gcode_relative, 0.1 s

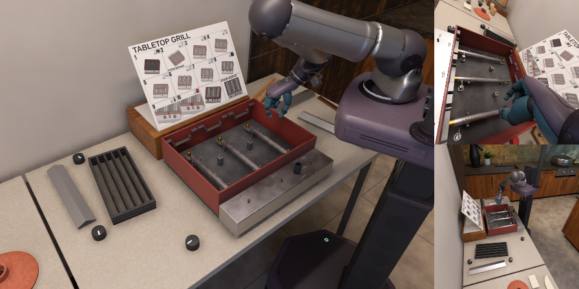R 361 -17 185, -1 0 -100, 85 53 0, 10, tips 15 29 124, 15 65 125, 6 44 74, -10 40 66, -22 39 60. Base. Camera 57 907 833, 39 -67 -64, -86 -51 1

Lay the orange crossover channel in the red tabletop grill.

G91 G1 X0.0 Y0.0 Z0.0 A0.0 B0.0 C0.0 S13.7
M100 (thumb) -0.1 -5.3 1.0
M100 (index) 0.6 6.8 2.2
M100 (middle) -0.5 0.5 4.9
